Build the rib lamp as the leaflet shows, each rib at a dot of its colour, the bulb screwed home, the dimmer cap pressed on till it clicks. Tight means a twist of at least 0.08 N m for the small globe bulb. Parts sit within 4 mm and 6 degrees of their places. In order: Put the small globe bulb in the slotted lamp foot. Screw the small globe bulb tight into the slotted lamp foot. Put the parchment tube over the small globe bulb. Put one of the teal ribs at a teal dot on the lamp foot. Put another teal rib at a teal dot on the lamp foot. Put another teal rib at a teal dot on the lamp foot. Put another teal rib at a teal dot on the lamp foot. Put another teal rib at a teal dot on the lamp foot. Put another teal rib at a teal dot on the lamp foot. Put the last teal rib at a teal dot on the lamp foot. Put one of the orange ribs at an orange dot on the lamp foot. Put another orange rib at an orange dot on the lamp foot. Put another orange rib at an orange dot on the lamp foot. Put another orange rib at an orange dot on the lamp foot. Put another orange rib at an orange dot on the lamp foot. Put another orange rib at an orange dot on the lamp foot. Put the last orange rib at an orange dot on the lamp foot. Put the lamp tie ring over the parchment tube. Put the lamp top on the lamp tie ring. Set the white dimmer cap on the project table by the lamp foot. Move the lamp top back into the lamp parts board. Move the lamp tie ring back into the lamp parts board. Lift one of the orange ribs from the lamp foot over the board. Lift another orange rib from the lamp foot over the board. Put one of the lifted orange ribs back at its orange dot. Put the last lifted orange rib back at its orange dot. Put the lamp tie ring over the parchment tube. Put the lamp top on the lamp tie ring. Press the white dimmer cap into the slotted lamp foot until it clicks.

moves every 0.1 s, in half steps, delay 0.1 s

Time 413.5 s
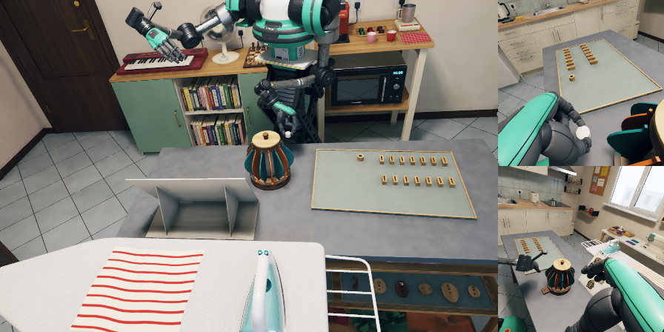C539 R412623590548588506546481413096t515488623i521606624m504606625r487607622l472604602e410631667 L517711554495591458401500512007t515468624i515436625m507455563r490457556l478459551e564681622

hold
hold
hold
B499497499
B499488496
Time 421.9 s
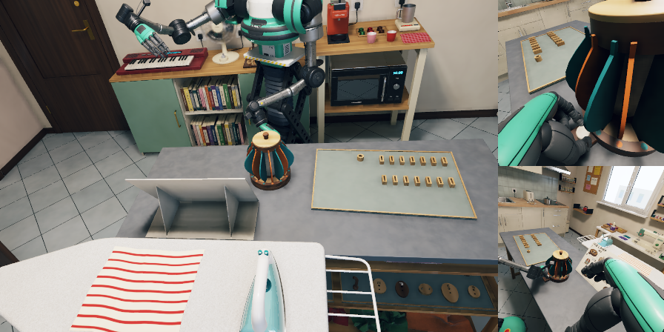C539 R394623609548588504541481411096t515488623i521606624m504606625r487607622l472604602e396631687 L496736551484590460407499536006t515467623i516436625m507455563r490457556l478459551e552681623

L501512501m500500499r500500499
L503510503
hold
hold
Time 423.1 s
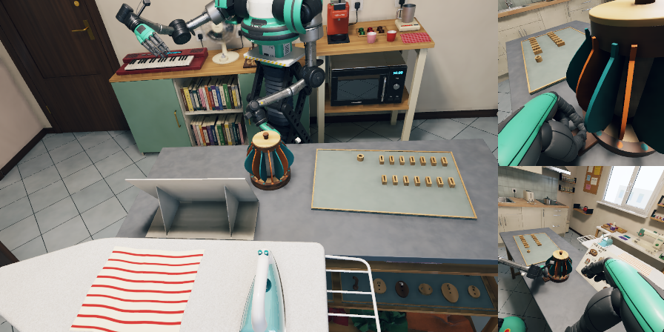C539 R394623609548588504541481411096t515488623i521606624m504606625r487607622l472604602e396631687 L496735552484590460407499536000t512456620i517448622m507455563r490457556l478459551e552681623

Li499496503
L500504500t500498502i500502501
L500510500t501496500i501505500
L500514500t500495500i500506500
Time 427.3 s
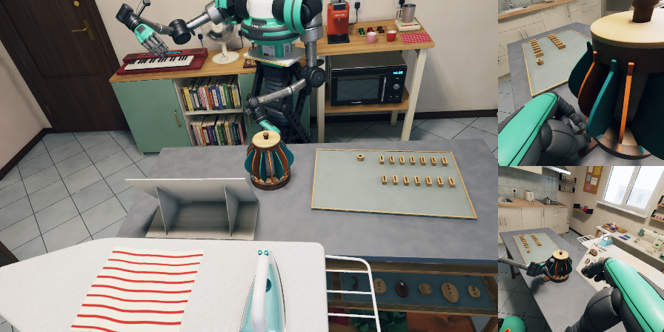C539 R394623609548588504541481411096t515488623i521606624m504606625r487607622l472604602e396631687 L496731552484590460407499536000t515460625i516442626m506456574r490460566l479461560e553681623

Lt500498500i500505500
L500506500
L500514500t501494498i501506498m500500499r500500499l500500499
L500518500t502488496i502510496m500500497r500500497l500500497
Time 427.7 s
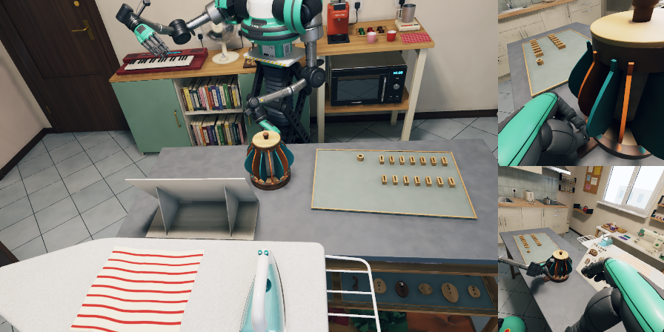C539 R394623609548588504541481411096t515488623i521606624m504606625r487607622l472604602e396631687 L496732552484590460407499536000t514459625i516446626m506456574r490460566l479461560e553681623

L500518500t501486495i502512495l501500497
L500512500t501487496m500500497r500500497
L500506500m500500497r500500497l501499497
Lm500500497
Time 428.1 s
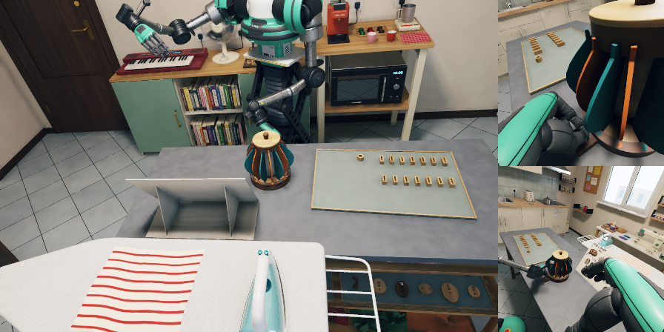C539 R394623609548588504541481411096t515488623i521606624m504606625r487607622l472604602e396631687 L496735552484590460407499536000t514456624i516447626m506456571r490460563l479461557e552681623

Lm500500497r500500497
Lm500500497r500500497l500500498
L500492500m500500497l500500498
L500484500m500500497r500499497l500500498
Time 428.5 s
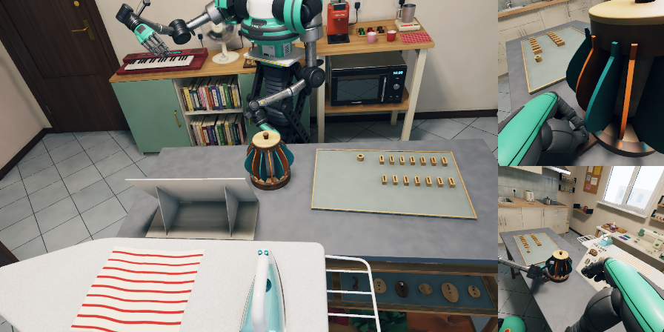C539 R394623609548588504541481411096t515488623i521606624m504606625r487607622l472604602e396631687 L496735552484590460407499536000t514456625i516447626m506456567r490460559l479460553e552681623

L501480501m500500497l500499498
L501480501
L500486500t501494497i501507497m501500500r500500501l500500501
Lt501506499i500496499m500500502r500501504l500500503
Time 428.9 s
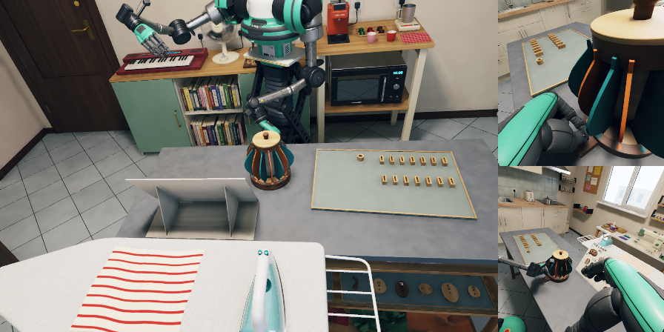C539 R394623609548588504541481411096t515488623i521606624m504606625r487607622l472604602e396631687 L496731552484590460407499536000t514456625i516447626m506456564r490459557l479459551e553681623

Lt501517500i499486500m500500506r500501508l500501507
Lt501518500i499485500l500501506
Lm500500503
Lm500500502r500500502
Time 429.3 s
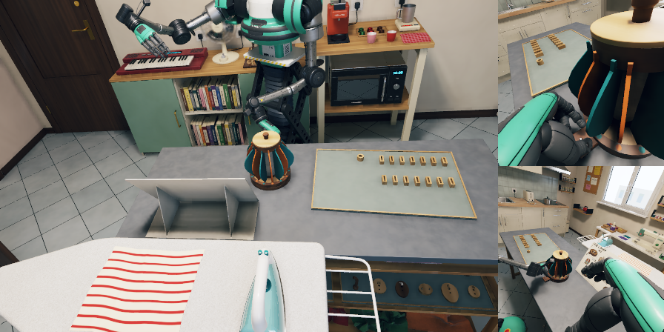C539 R394623609548588504541481411096t515488623i521606624m504606625r487607622l472604602e396631687 L496731552484590460407499536014t515473624i516433625m506456570r490460565l478461558e552681623

Lm500500502l501500501
Lm500500502
L500506500m500500502
L500514500m500500502
L500518500
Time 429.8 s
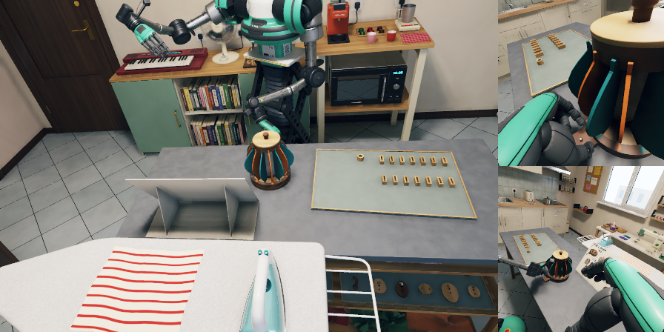C539 R394623609548588504541481411096t515488623i521606624m504606625r487607622l472604602e396631687 L496732552484590460407499536017t515476624i515431625m506456572r491460566l479461559e552681623

L500520500m500500502
L500514500
hold
hold
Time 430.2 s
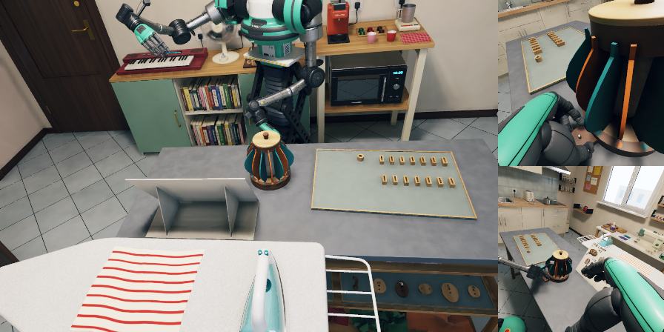C539 R394623609548588504541481411096t515488623i521606624m504606625r487607622l472604602e396631687 L496736552484590460407499536017t515476624i515431625m507456574r491460566l479461559e552681623

Lt500499500
Lt500496500i500504500
hold
Lt500496500i500504500
Lt500497500i500504500
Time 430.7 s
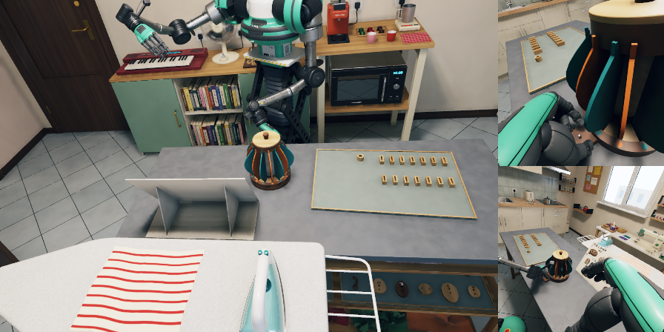C539 R394623609548588504541481411096t515488623i521606624m504606625r487607622l472604602e396631687 L496736552484590460407499536011t516472624i516435625m507456574r491460566l479461559e552681623

Lt500497500i500504500
Lt499497500i500504500
Lt499497500i500504500
Lt499497500i500504500
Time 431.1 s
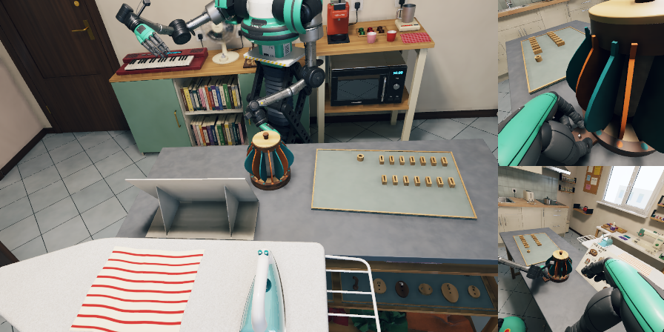C539 R394623609548588504541481411096t515488623i521606624m504606625r487607622l472604602e396631687 L496736552484590460407499536006t515468624i516439625m507456574r491460566l479461559e552681623

Lt500496500i500505500
Lt500496500i500505500
Lt500496500i500505500
Lt500496500i501505500
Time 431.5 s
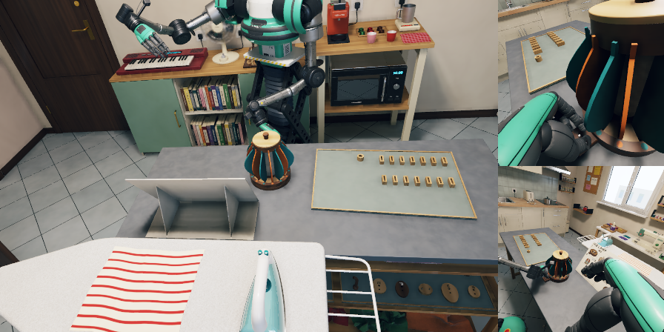C539 R394623609548588504541481411096t515488623i521606624m504606625r487607622l472604602e396631687 L496736552484590460407499536000t515465624i516444626m507456574r491460566l479461559e552681623

Lt500496500i501505500
Lt500496500
Lt500496500
hold
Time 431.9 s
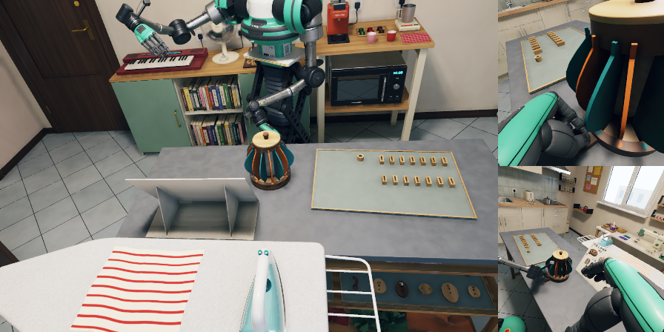C539 R394623609548588504541481411096t515488623i521606624m504606625r487607622l472604602e396631687 L496736552484590460407499536000t515461625i517448626m507456574r491460566l479461559e552681623

Lt501495498i501506498m500500499
Lt501491497i502511496m500500497r500500497l500500498
Lt501488496i502514495
L500496500m500500497l500500497
L500492500t501489496m500500497r500500497l501500497
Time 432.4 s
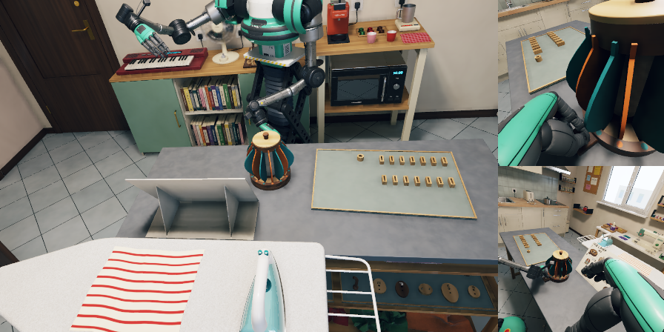C539 R394623609548588504541481411096t515488623i521606624m504606625r487607622l472604602e396631687 L496735552484590460407499536000t514460624i517450625m507456571r491460563l479461557e552681623

Lt501491497i501508497m500500497
Lt501493498i501505498m500500497r499500497l500500498
Lt501494499i500503499r499499499l499499499
L500498500t501496499i500501500m500500501r499499501l500500501
Lt501496499i500499500m500500504r500499503l500500503
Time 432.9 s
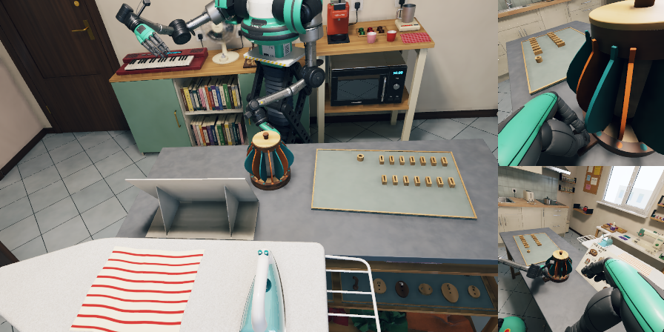C539 R394623609548588504541481411096t515488623i521606624m504606625r487607622l472604602e396631687 L496735552484590460407499536000t514461625i517451625m507456568r490460560l478460554e552681623

Lt501492498i501504499r500500504
Lt502488496i502510496m499500500r500499500l501500500
Lt501493498i500504499m500500498l500500499
Lt502487496i502512496m500500497r500500497l500500498
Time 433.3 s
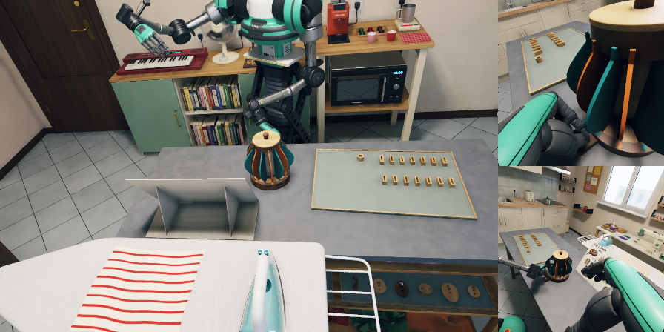C539 R394623609548588504541481411096t515488623i521606624m504606625r487607622l472604602e396631687 L496734552484590460407499536000t514459625i517449625m506456570r490459563l479460557e552681623

Lt502487495m500500497r500500497l500500498
L502490504i502513495m500500497l501499498
L503468511t502489496i501512496m500500497r500499497l501499498
L505442518504508498500t502488496m500500497l500499498e521498501
